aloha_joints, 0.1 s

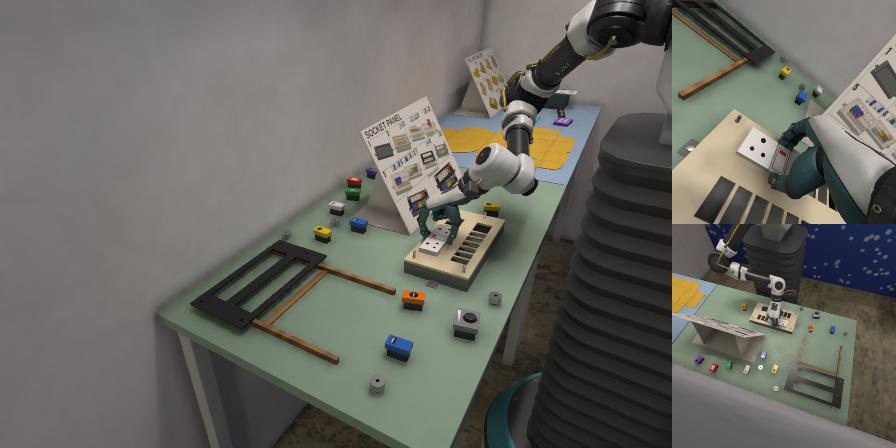R joints -47 36 125 -12 -83 114, 165 -436 53, 5 1 -100, 10 -100 0, 39, tips 16 19 124, 23 72 125, 7 72 125, -10 43 56, -22 42 51. Torso joints 418. Base. Camera 1018 -58 599, -68 -55 -48, -61 79 -4
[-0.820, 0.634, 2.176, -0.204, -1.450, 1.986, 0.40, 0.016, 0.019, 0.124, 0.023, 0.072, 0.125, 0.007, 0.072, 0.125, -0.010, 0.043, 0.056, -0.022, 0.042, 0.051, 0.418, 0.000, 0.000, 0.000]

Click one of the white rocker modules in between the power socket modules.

[-0.818, 0.627, 2.173, -0.208, -1.449, 1.981, 0.25, 0.016, 0.032, 0.122, 0.023, 0.066, 0.124, 0.006, 0.066, 0.124, -0.010, 0.043, 0.056, -0.021, 0.041, 0.051, 0.418, 0.000, 0.000, 0.000]
